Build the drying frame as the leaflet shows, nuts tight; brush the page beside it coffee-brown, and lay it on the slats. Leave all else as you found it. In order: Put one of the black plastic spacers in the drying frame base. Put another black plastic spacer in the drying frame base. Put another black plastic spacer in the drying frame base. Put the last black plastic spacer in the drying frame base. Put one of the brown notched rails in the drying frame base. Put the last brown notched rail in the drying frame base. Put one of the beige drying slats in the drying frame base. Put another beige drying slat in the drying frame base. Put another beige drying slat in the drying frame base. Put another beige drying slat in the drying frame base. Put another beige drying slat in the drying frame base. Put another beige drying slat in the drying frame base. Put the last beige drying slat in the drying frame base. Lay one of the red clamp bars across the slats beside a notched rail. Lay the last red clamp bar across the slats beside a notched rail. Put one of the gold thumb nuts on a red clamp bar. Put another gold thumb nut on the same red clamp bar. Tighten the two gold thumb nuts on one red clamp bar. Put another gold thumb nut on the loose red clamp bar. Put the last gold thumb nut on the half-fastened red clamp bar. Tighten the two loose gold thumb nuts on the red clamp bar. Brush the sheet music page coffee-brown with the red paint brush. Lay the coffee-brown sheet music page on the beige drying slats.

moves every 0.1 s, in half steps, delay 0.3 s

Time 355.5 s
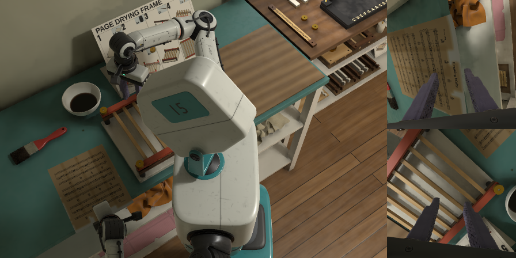C557 R443810482500600500409500542046e502765524 L417858399469579553540562432050e452811289

L500500500500500500476
hold
hold
hold
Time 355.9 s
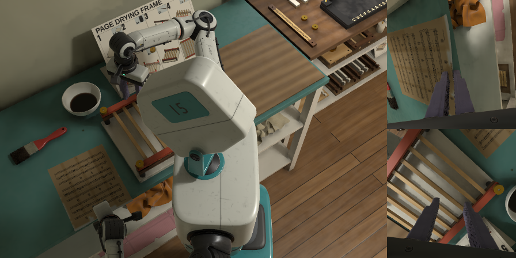C557 R443810482500600500409500542046e502765524 L417858399469579553540562432009e452811289

hold
hold
hold
L499492504
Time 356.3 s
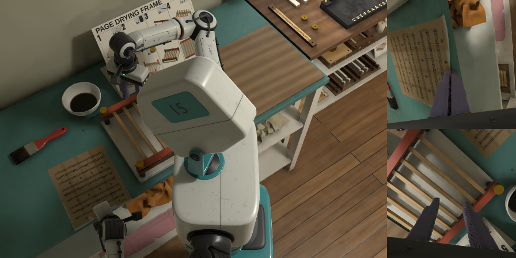C557 R443810482500600500409500542046e502765524 L417858399469579553540562432002e452811289

L497484512
L494470524
L491458535
L490448541
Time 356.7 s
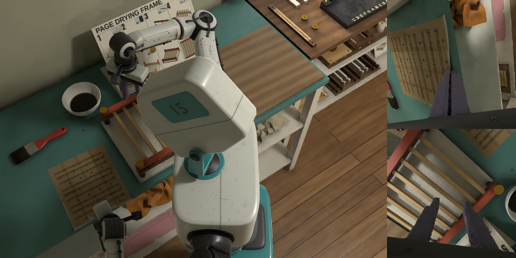C557 R443810482500600500409500542046e502765524 L417857400469579553540561432002e452811290

L489442543
L488438540
L489436538
L490432537
